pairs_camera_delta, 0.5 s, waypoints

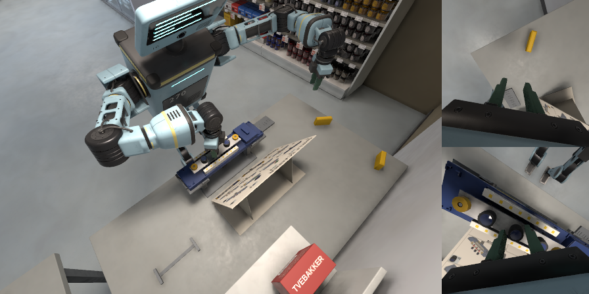R -23 13 831, 7 55 83, 12 -83 54, 38. L 434 -292 935, 8 55 83, 4 83 -55, 36. Base. Camera 887, -7 -56 -83

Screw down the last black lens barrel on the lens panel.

R: position x=+0 y=+0 z=+0 rotation rx=-4.4 ry=-37.0 rz=-55.6 | L: position x=+0 y=+0 z=-1 | base forward=+0 left=+0 turn_left=+0.0
